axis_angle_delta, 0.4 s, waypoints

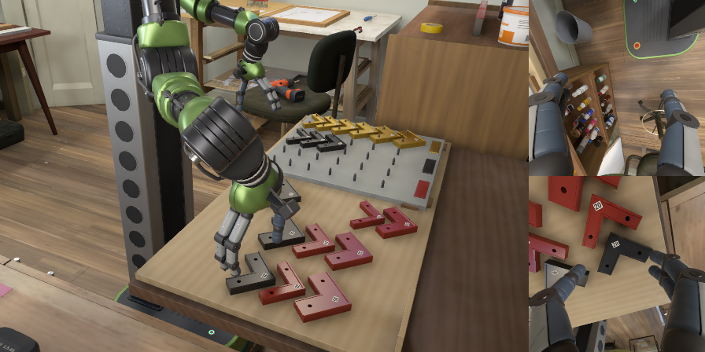R 465 -507 959, 0 1 -100, -32 -95 -1, 90, tips 0 -54 145, 12 53 147, -12 53 147. L 136 201 918, 26 -10 -96, -94 22 -27, 126, tips 0 75 145, 12 -74 147, -12 -74 147. Base. Camera 713 -1052 1420, -35 81 -48, 91 41 3

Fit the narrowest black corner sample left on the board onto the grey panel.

right position: 0.2 -1.6 -1.2; rotation: -0.83 -0.02 0.56 0.5; gripper: 9.0; thumb: 0.0 0.0 0.0; index: 0.0 0.0 0.0; middle: 0.0 0.0 0.0
left position: 0.0 0.0 0.0; rotation: 0.22 -0.96 0.17 0.3
base: 0.0 0.0 0.0
